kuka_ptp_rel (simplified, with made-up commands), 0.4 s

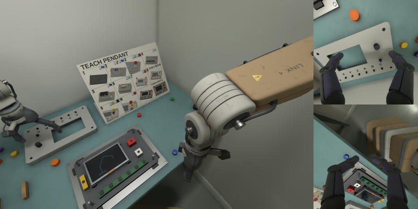R joints 108 2 -109 120 -66 6 36, 269 -81 101, 0 0 -100, -99 17 0, 32, tips 0 -25 146, 0 24 147. L joints 109 65 -121 91 -75 8 48, 359 492 84, -1 -1 -100, -39 92 -1, 115, tips 0 66 146, 0 -65 146. Torso joints 533. Base. Camera 100 8 564, 69 4 -72, 7 -100 0

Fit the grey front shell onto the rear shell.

R: PTP_REL {A1 -0.01, A2 0.06, A3 -0.01, A4 0.10, A5 0.01, A6 -0.07, A7 0.03}
R: GRIP(32.3)
L: PTP_REL {A1 -0.08, A2 -2.63, A3 -4.07, A4 -17.64, A5 1.20, A6 5.96, A7 -0.33}
L: GRIP(115.0)
